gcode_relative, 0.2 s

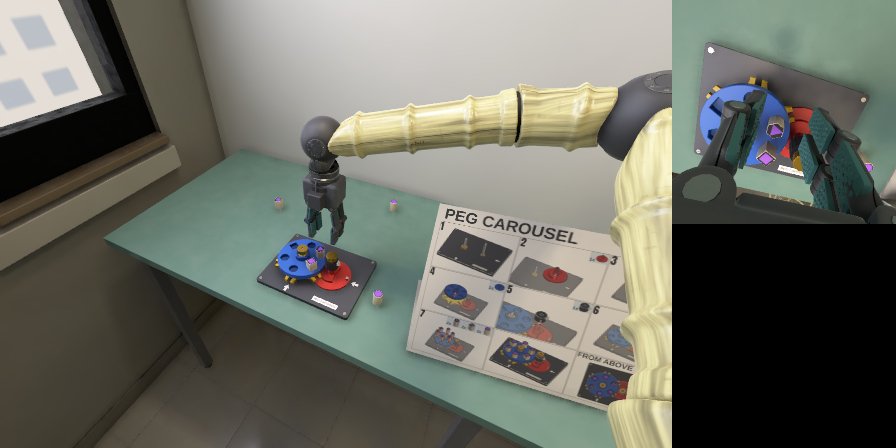R 704 -12 107, -1 0 -100, -48 -88 1, 46. Base. Head -3 41. Camera 135 -5 610, 76 -4 -65, -5 -100 0

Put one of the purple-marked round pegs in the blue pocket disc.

G91 G1 X25.9 Y-26.0 Z5.6 A0.1 B-0.1 C0.0 S45.7
